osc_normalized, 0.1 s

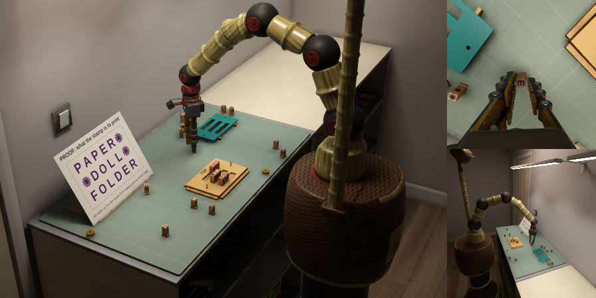R 654 -89 969, -1 0 -100, -69 72 1, 23. Base. Camera -510 1759 2228, 42 -75 -51, -87 -49 0

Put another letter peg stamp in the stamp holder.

[0.001, 0.000, -0.010, 0.000, 0.000, 0.000, 0.60, 0.000, 0.000, 0.000]
